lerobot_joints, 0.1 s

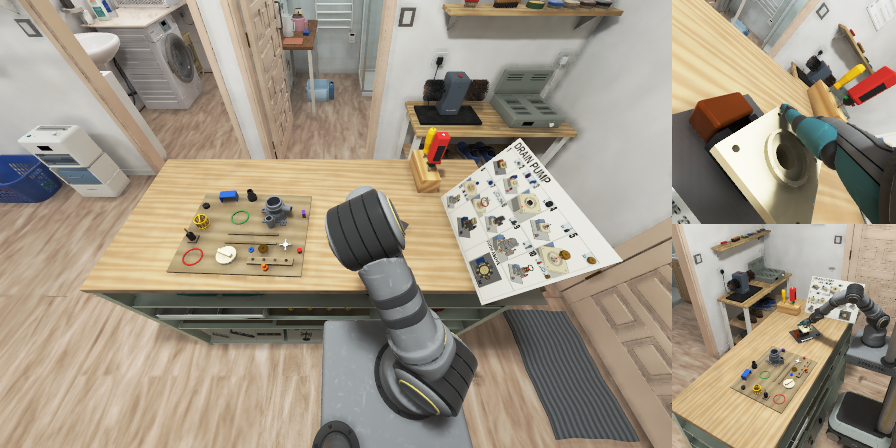R joints -50 38 -47 119 -11 2 56, 519 8 32, 6 -2 -100, 89 -46 6, 0, tips 54 80 67, 20 65 88, 4 71 93. Torso joints 594. Base. Head 0 53. Camera 14 158 678, 60 0 -80, 0 -100 0
{"j1.pos": -50.2, "j2.pos": 37.5, "j3.pos": -46.9, "j4.pos": 118.8, "j5.pos": -11.3, "j6.pos": 2.0, "j7.pos": 55.9, "grip.pos": 0, "thumb_x.pos": 53.8, "thumb_y.pos": 80.4, "thumb_z.pos": 67.0, "index_x.pos": 19.6, "index_y.pos": 65.4, "index_z.pos": 87.8, "middle_x.pos": 4.0, "middle_y.pos": 70.6, "middle_z.pos": 93.4, "t1.pos": 594.0, "forward.pos": 0.0, "left.pos": 0.0, "turn_left.pos": 0.0, "pan.pos": -0.1, "tilt.pos": 52.9}

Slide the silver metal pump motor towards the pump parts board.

{"j1.pos": -52.0, "j2.pos": 39.5, "j3.pos": -46.9, "j4.pos": 116.0, "j5.pos": -10.4, "j6.pos": 4.0, "j7.pos": 56.8, "grip.pos": 0, "thumb_x.pos": 54.4, "thumb_y.pos": 78.6, "thumb_z.pos": 69.2, "index_x.pos": 20.3, "index_y.pos": 65.6, "index_z.pos": 86.7, "middle_x.pos": 4.0, "middle_y.pos": 70.5, "middle_z.pos": 93.4, "t1.pos": 594.1, "forward.pos": 0.0, "left.pos": 0.0, "turn_left.pos": 0.0, "pan.pos": 0.1, "tilt.pos": 52.9}
